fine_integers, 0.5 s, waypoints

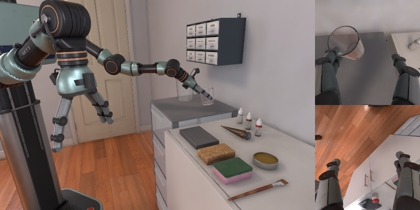R 656 -239 1062, 0 0 -100, 0 100 0, 126, tips 0 -75 146, 12 74 147, -12 74 147. L 757 504 965, 58 49 -65, 62 -79 -4, 121, tips 0 68 146, 12 -71 147, -12 -69 147. Camera 998 -527 1248, -44 84 -31, 89 45 -5
65608,-23917,106158,-5,-31394,-9,12610,0,-7488,14559,1152,7362,14675,-1152,7362,14675,75693,50421,96544,-24729,-8295,-11188,12129,0,6833,14597,1151,-7119,14671,-1152,-6894,14723

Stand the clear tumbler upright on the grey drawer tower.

65621,-23674,106256,-3,-31405,15,12610,0,-7487,14560,1152,7360,14675,-1151,7360,14675,74733,49435,98389,-23159,-10460,-11230,12610,0,7533,14597,1152,-7569,14653,-1152,-7509,14692
